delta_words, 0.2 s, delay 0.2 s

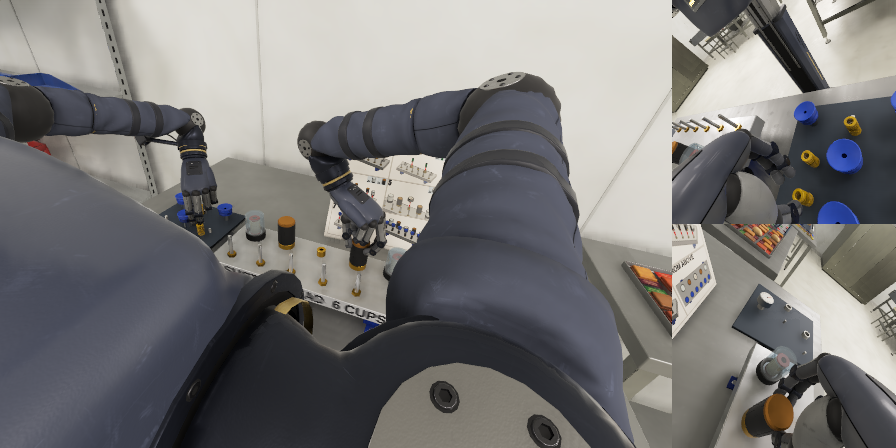R 82 376 495, 1 100 -1, 87 -1 -49, 26, tips 7 26 123, 24 68 126, 6 65 125, -10 43 56, -22 42 51. L -314 429 642, 0 100 0, -36 0 93, 24, tips 15 -27 124, 23 -66 126, 6 -66 125, -10 -40 66, -21 -39 59. Base. Camera 489, 5 55 83, 100 -8 0

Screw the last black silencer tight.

R right 1 up 1 away 5 tipaway 1 cw 1 open 8t499495500i500505500m500505501r500499500l500500500 L down 1 away 1 tipaway 0 open 1t500500500i500500500m500500500r500500500l501500499 B500500500
